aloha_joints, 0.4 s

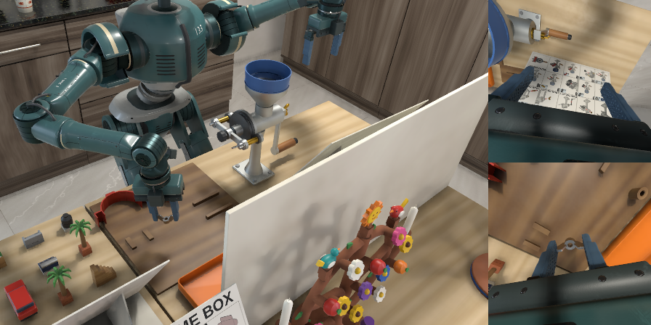R joints 80 57 -79 92 -91 87 -104, 502 -303 884, 5 12 -99, 67 73 12, 41. L joints 128 47 -97 88 116 -111 44, 440 265 1150, 0 0 -100, 0 100 0, 110. Torso joints 331. Base. Camera 1192 -697 1682, -58 54 -62, 64 77 7
[2.230, 0.828, -1.697, 1.540, 2.019, -1.939, 0.770, 1.00, 1.393, 1.000, -1.374, 1.603, -1.591, 1.514, -1.815, 0.37, 0.331, 0.000, 0.000, 0.000]

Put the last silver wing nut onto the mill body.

[2.230, 0.828, -1.697, 1.540, 2.019, -1.939, 0.770, 1.00, 1.170, 1.263, -1.191, 1.923, -1.189, 1.080, -2.134, 0.32, 0.331, 0.000, 0.000, 0.000]
